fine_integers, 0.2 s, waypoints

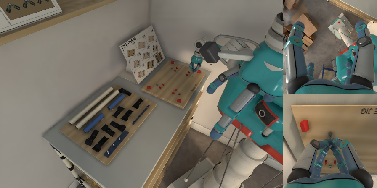R -210 -607 877, 0 0 -100, 93 -36 0, 1, tips 0 -6 123, 7 0 123, 0 9 123, -8 0 123. L 418 -16 1393, 0 0 -100, 0 -100 0, 126, tips 0 73 123, 73 0 123, 0 -73 123, -73 0 123. Base. Camera 665 43 1616, -38 -60 -70, -85 53 0
-21030,-60706,87675,25859,17818,-74,114,0,-595,12299,682,0,12302,0,860,12338,-768,0,12331,41763,-1613,139277,-31400,3,56,12610,0,7271,12312,7281,0,12308,0,-7279,12309,-7280,0,12308,0,0,0

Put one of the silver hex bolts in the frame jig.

-20935,-60767,87624,25858,17817,-77,0,0,-38,12001,56,0,11982,-200,-177,11793,56,0,11898,41744,-1603,139281,-31400,4,75,12610,0,7273,12311,7281,0,12307,0,-7280,12308,-7280,0,12308,6,0,-2
